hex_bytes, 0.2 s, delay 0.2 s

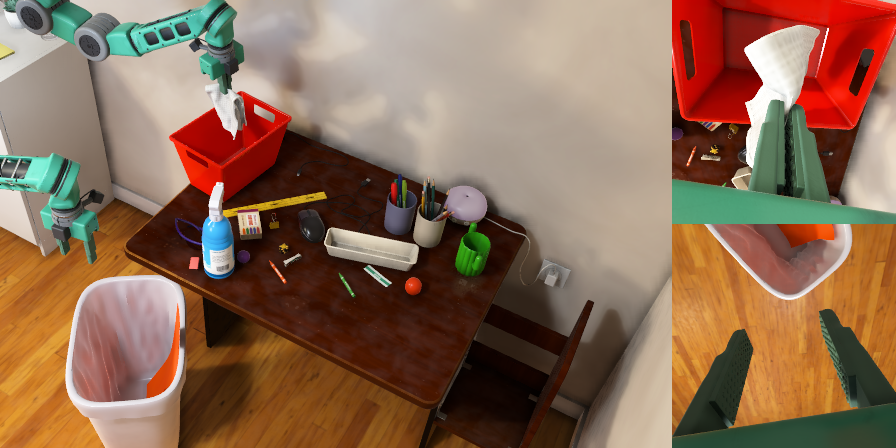R -500 1269 1128, 0 100 0, 94 0 -33, 59. L -210 1136 1615, 5 99 12, 67 -12 73, 3. Base. Camera 2184, 5 70 71, 100 -7 0

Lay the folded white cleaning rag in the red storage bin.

8008008008008008006DA7E38BE9957278A27AAFFF800800800
